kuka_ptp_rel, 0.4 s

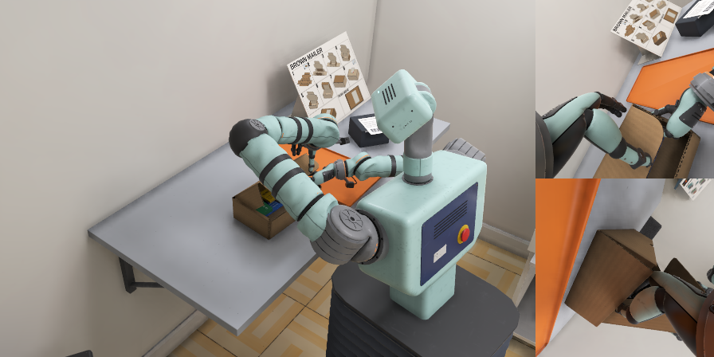R joints 29 54 -37 119 38 -15 -59, 523 -114 81, 96 20 -20, -20 98 3, 0, tips 12 36 102, 17 45 105, 4 47 102. L joints 121 33 -93 108 86 -80 116, 477 -76 177, 10 1 -99, -95 31 -10, 74, tips 14 6 103, 17 -81 106, 3 -81 105. Torso joints 205. Base. Camera -446 940 1098, 59 -56 -59, -68 -73 0

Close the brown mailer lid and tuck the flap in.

L: PTP_REL {A1 -2.58, A2 -1.86, A3 -2.53, A4 -0.69, A5 -8.20, A6 -0.92, A7 3.37}
L: GRIP(72.8)
L: SET_thumb({thumb_x -0.7, thumb_y -2.4, thumb_z 1.0})
